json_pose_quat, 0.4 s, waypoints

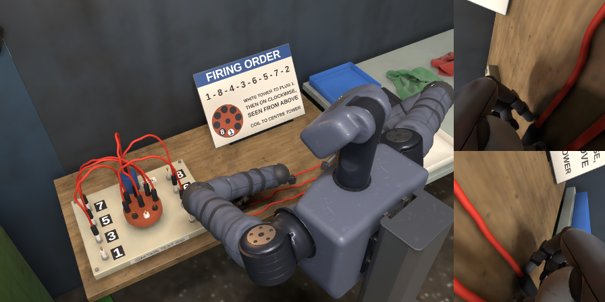R 394 -471 14, -11 -56 -82, 98 -21 1, 16, tips 15 25 124, 15 69 125, 6 43 74, -10 40 66, -21 39 59. L 492 -18 14, 12 56 -82, -98 21 -1, 16, tips 15 -25 124, 15 -69 126, 6 -44 74, -10 -41 66, -22 -39 59. Base. Camera -309 571 1218, 59 -41 -70, -62 -78 -6
{"right": {"position": [0.394, -0.471, 0.014], "rotation": [0.192, 0.741, 0.600, -0.231], "gripper": 0.016, "thumb": [0.015, 0.025, 0.124], "index": [0.015, 0.069, 0.125], "middle": [0.006, 0.043, 0.074], "ring": [-0.010, 0.040, 0.066], "little": [-0.021, 0.039, 0.059]}, "left": {"position": [0.492, -0.018, 0.014], "rotation": [0.235, -0.601, 0.740, 0.188], "gripper": 0.016, "thumb": [0.015, -0.025, 0.124], "index": [0.015, -0.069, 0.126], "middle": [0.006, -0.044, 0.074], "ring": [-0.010, -0.041, 0.066], "little": [-0.022, -0.039, 0.059]}, "base": [0.000, 0.000, 0.000]}

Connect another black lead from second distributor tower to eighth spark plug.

{"right": {"position": [0.394, -0.471, 0.013], "rotation": [0.191, 0.741, 0.600, -0.232], "gripper": 0.006, "thumb": [0.015, 0.032, 0.125], "index": [0.015, 0.062, 0.126], "middle": [0.006, 0.043, 0.075]}, "left": {"position": [0.490, -0.017, 0.013], "gripper": 0.008, "thumb": [0.015, -0.030, 0.124], "index": [0.015, -0.062, 0.125], "little": [-0.021, -0.040, 0.059]}}
